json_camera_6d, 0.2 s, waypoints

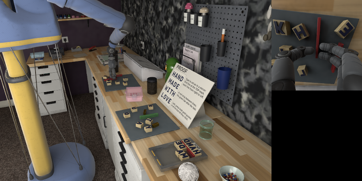R -207 -113 1956, 4 91 41, -27 -38 88, 13, tips 0 -18 159, 15 17 160, -15 17 160. Base. Camera 1460, -4 -91 -41
{"arm": {"position": [-0.207, -0.113, 1.956], "rotation": [-0.962, 0.141, -0.234, -0.271, -0.383, 0.883], "gripper": 0.013, "thumb": [0.000, -0.018, 0.159], "index": [0.015, 0.017, 0.160], "middle": [-0.015, 0.017, 0.160]}, "base": [0.000, 0.000, 0.000]}

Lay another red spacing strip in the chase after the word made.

{"arm": {"position": [-0.207, -0.113, 1.956], "rotation": [-0.962, 0.142, -0.234, -0.271, -0.384, 0.883], "gripper": 0.008, "thumb": [0.000, -0.014, 0.159], "index": [0.015, 0.012, 0.160], "middle": [-0.015, 0.012, 0.160]}, "base": [0.000, 0.000, 0.000]}
